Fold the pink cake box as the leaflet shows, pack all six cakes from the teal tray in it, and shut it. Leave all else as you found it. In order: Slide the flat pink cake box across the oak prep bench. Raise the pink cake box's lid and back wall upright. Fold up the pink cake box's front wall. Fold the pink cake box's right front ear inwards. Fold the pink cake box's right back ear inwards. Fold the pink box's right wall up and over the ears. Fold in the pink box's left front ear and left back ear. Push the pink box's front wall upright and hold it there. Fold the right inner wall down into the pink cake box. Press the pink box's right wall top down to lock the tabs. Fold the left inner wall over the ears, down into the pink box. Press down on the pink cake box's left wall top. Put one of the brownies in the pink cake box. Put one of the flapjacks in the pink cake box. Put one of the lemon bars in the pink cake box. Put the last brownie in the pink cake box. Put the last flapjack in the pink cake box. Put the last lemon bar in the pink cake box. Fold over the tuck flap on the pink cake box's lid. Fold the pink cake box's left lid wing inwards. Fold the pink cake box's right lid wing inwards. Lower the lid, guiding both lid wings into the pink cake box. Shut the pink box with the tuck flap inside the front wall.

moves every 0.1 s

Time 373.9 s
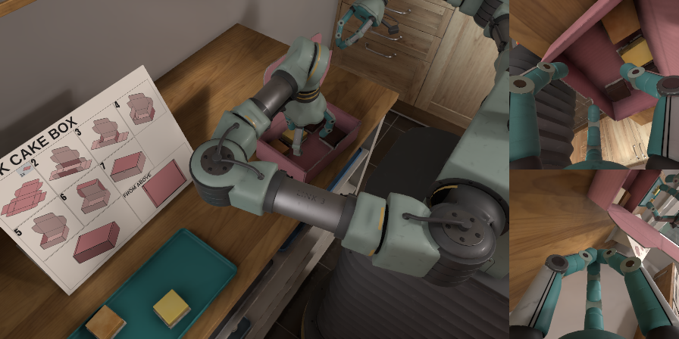C552 R564667496441558445457419460000t500497646i502507647m492504646e661640495 L530676413509599509437498577072t500544647i538478647m462478646e488630349

L456498451495519507500
L456499451496520506500
L456500450496521505500
L456500450496521504500
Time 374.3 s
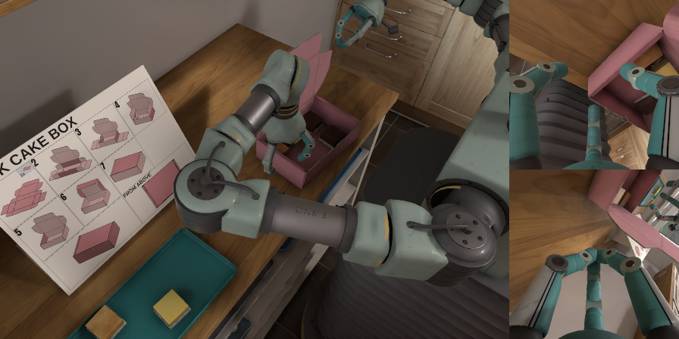C552 R564667496441558445457419460000t500497646i502507647m492504646e661640495 L516676397503600503455499589072t500544647i538478647m462478646e485624332

L455500449497521504500
L453500449498521503500
L452500449499521501500
L451501449500521500500
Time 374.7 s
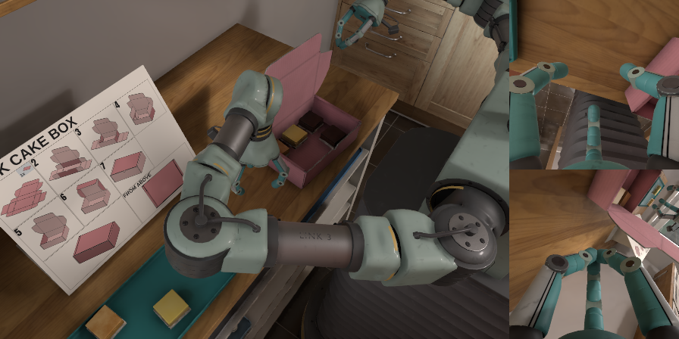C552 R564667496441558445457419460000t500497646i502507647m492504646e661640495 L501676381500600500477500597072t500544647i538478647m462478646e485621312

L451502449500521500500
L451503449500521501500
L452504449500522501500
L452504450500522501500
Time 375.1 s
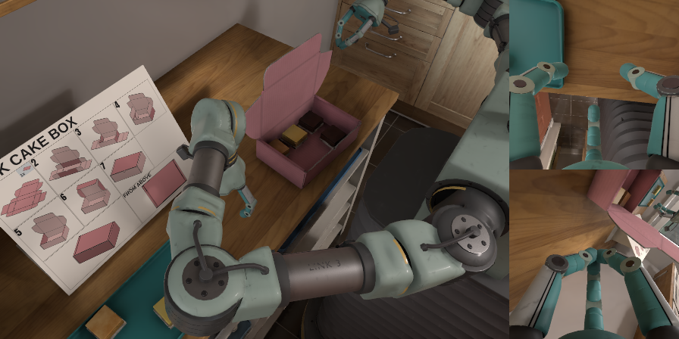C552 R564667496441558445457419460000t500497646i502507647m492504646e661640495 L485678365500600500500500600072t500544647i538478647m462478646e488621294

L453505451500522500500
L453505452500521500500
L454506453500521500500
L454506454500521501500
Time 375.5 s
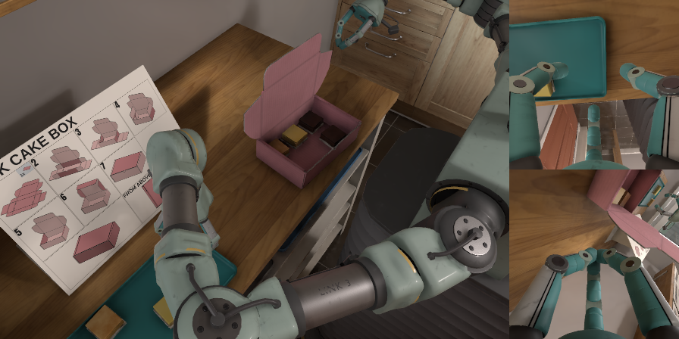C552 R564667496441559445457419460000t500497646i502507647m492504646e661640495 L470679350501600501524499597072t500544647i538478647m462478646e492622282

L455505455500521501500
L457505457500519501500
L458506458499516501500
L458506459499512501500
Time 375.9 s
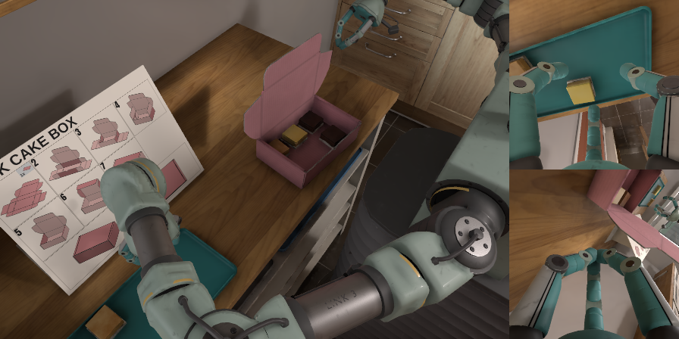C552 R564667496441559445457419460000t500497646i502507647m492504646e661640495 L456682336500600501544499590072t500544647i538478647m462478646e495623276

L457506459499509500500
L457505460500507500500
L458506461500506500500
L462507464500506501500
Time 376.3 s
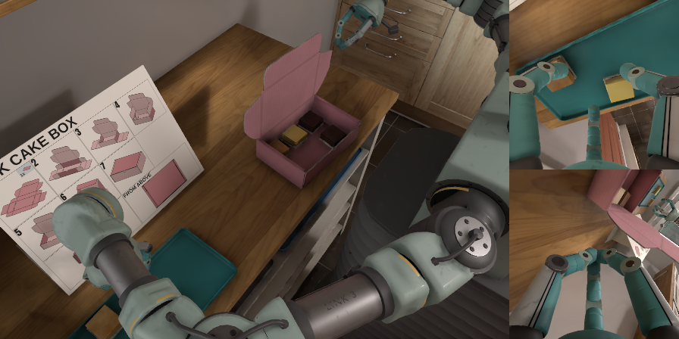C552 R564667496441559445457419460000t500497646i502507647m492504646e661640495 L443684324501600500551499586072t500544647i538478647m462478646e495624276

L467508469500506501500
L476509477500505501500
L485511484500504501500
L492515491499503501500
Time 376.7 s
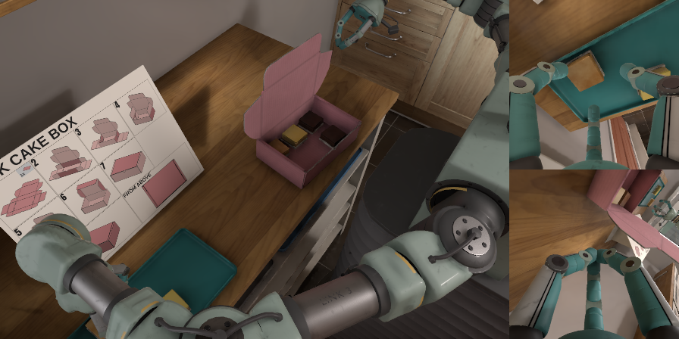C552 R564667496441559445457419460000t500497646i502507647m492504646e661640495 L433687314501600501557499582072t500544647i538478647m462478646e494625279

L497519495
L500515498
L501509499
hold
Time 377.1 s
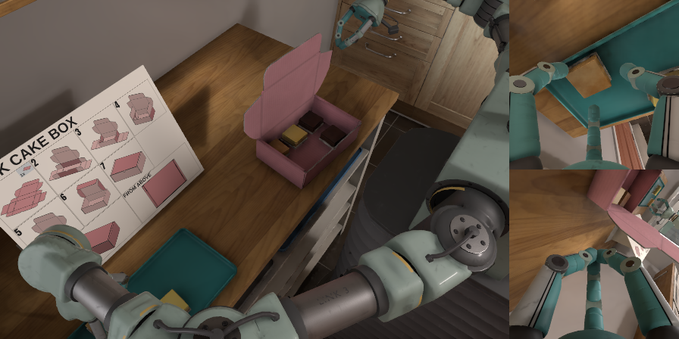C552 R564667496441559445457419460000t500497646i502507647m492504646e661640495 L432692313500600500558500582072t500544647i538478647m462478646e493627279

hold
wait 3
L501498500
L502498501
hold
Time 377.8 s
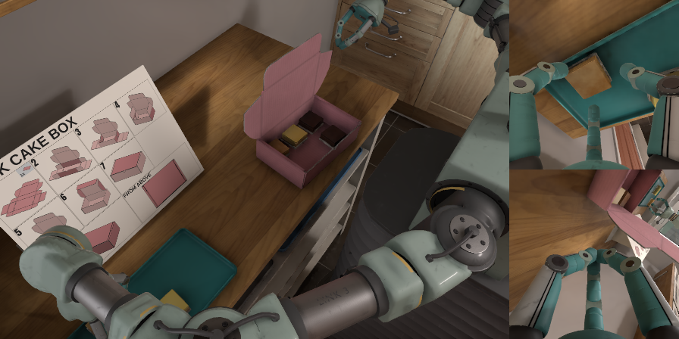C552 R564667496441559445457419460000t500497646i502507647m492504646e661640495 L432693313500600500558500582072t500544647i538478647m462478646e493628279

hold
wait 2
L500500498
L498503496
L498505497
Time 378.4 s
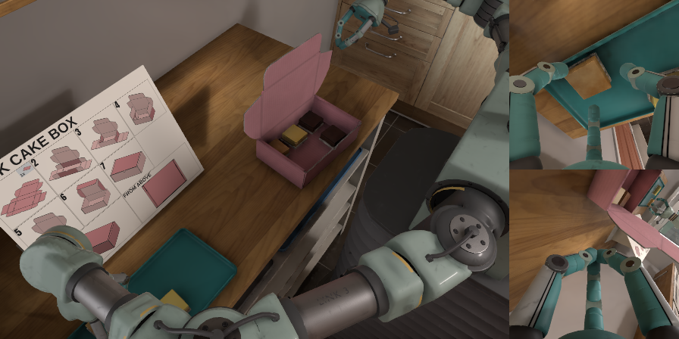C552 R564667496441559445457419460000t500497646i502507647m492504646e661640495 L431693313500600500558500582072t500544647i538478647m462478646e493628279

L499507498
L501510499
L502511499
L502508500
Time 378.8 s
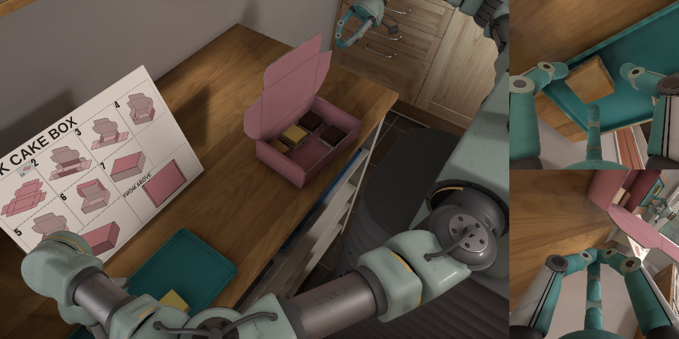C552 R564667496441559445457419460000t500497646i502507647m492504646e661640495 L431696313500600500558500582072t500544647i538478647m462478646e493629279

L502504500
hold
hold
hold
Lt500496500i496502500m503502500
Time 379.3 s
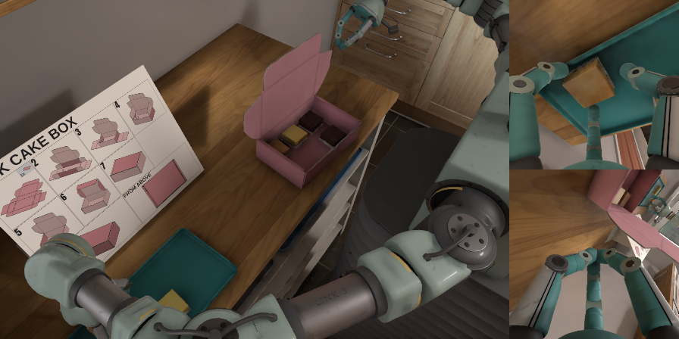C552 R564667496441559445457419460000t500497646i502507647m492504646e661640495 L431698313500600500558500582072t500544647i538478647m462478646e493630279

Lt500488500i489506500m510506500
Lt500488500m510506500
Lt500487500i489506500m510506500
Lt500487500i499500500m499500500
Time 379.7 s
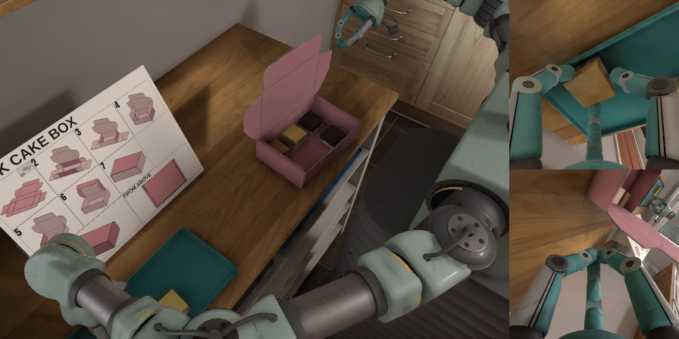C552 R564667496441559445457419460000t500497646i502507647m492504646e661640495 L431698313500600500558500582053t500531647i531483648m468482647e493630279

Lt500493500i497501499m502501500
Lt500499498i492503497m507503498
Lt500500498i489506497m511505497
Li490505497
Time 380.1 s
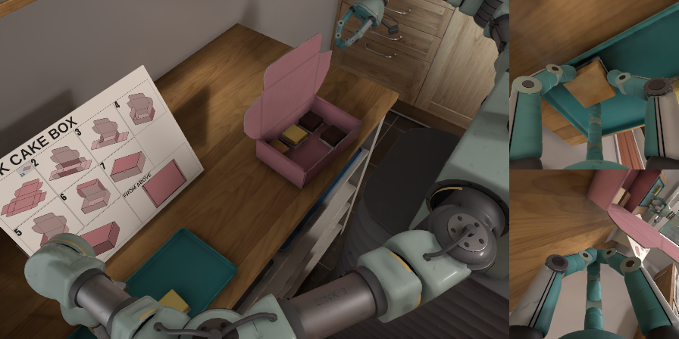C552 R564667496441559445457419460000t500497646i502507647m492504646e661640495 L431698313500600500558500582049t500527646i531485647m469484647e493630279

Lm509503498
Lt500498499i491502498
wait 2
L501492499
L501486499
L502476500501498500500
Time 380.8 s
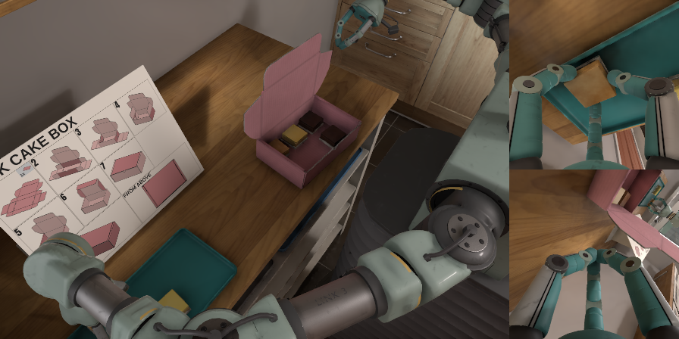C552 R564667496441559445457419460000t500497646i502507647m492504646e661640495 L431697313500600500558500582049t500527646i531485647m469484647e493629279

L505469502500496500500
L509467505500493500500
L513470509500491500500
L519475516500487500500
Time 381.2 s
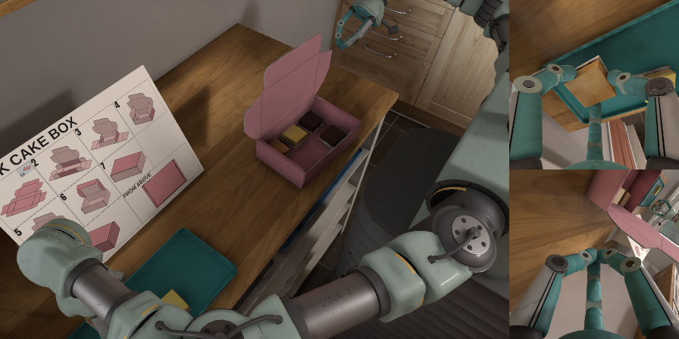C552 R564667496441559445457419460000t500497646i502507647m492504646e661640495 L433688314500600500554500584049t500527646i531485647m469484647e494626278

L526479524500484500500
L534483532500482500500
L541486539500482500500
L547488543500481500500
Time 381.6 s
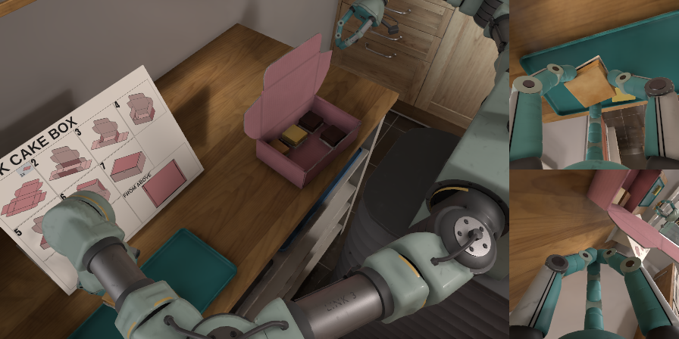C552 R564667496441559445457419460000t500497646i502507647m492504646e661640495 L441682322500600500538500592049t500527646i531485647m469484647e495624276

L550489545500481500500
L551491544500481499500
L550491543500481499500e494495513
L548493543501480500500
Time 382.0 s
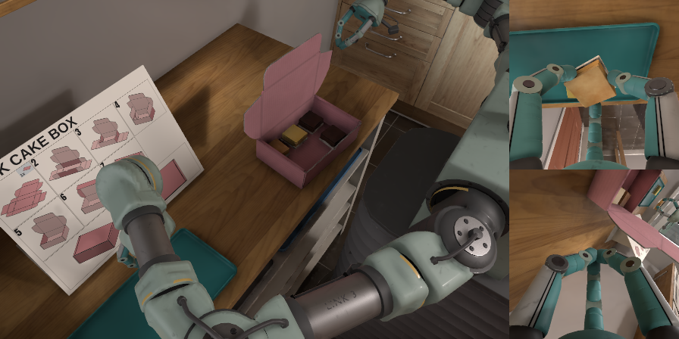C552 R564667496441559445457419460000t500497646i502507647m492504646e661640495 L458679338500600500516500599049t500527646i531485647m469484647e494623278

L546494543501480500500i490502498
L545496543500480500500
L545496544500480499500
L545496544500479499500
